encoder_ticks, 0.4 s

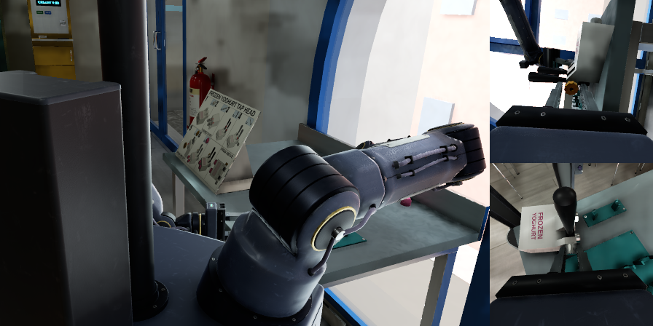R joints 29 78 48 66 -38 72 -101, 529 -99 60, -31 53 -79, 87 50 0, 21. L joints 36 83 15 104 92 58 73, 460 22 55, 51 -86 0, -2 -1 -100, 35. Torso joints 587. Base. Camera -426 -328 563, 86 37 -34, 41 -91 4
2376,2935,2599,2804,1618,2863,896,21,2458,2998,2221,3230,3093,2705,2878,35,587,0,0,2048

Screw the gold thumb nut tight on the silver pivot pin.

2376,2935,2600,2802,1619,2865,894,0,2468,3002,2231,3230,3087,2696,3503,34,587,0,0,2048
